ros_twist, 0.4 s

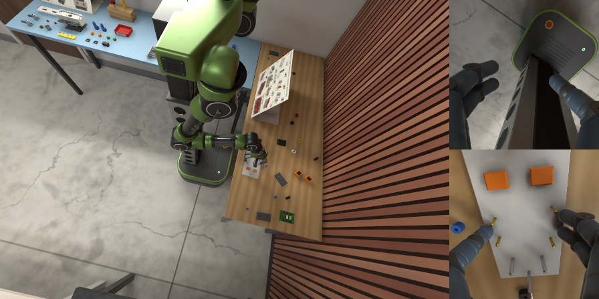R 335 -189 22, 0 0 -100, -100 5 0, 76, tips 0 -46 146, 12 48 147, -12 48 147. L 105 182 39, -10 10 -99, 43 -89 -13, 60, tips 0 39 146, 12 -38 147, -12 -38 147. Base. Camera 132 -630 1069, 1 41 -91, 97 21 11

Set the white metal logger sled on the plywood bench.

right_twist: {linear: {x: 0.002, y: 0.000, z: -0.003}, angular: {x: 0.00, y: 0.00, z: 0.00}}
right_gripper: {position: 0.087}
right_thumb: {thumb_x: 0.000, thumb_y: -0.080, thumb_z: 0.008}
right_index: {index_x: 0.000, index_y: 0.065, index_z: 0.004}
right_middle: {middle_x: 0.000, middle_y: 0.065, middle_z: 0.004}
left_twist: {linear: {x: 0.000, y: 0.000, z: 0.000}, angular: {x: 0.00, y: 0.00, z: 0.00}}
left_gripper: {position: 0.061}
left_thumb: {thumb_x: 0.000, thumb_y: 0.000, thumb_z: 0.000}
left_index: {index_x: 0.000, index_y: 0.000, index_z: 0.000}
left_middle: {middle_x: 0.000, middle_y: 0.000, middle_z: 0.000}
cmd_vel: {linear: {x: 0.000, y: 0.000}, angular: {z: 0.000}}
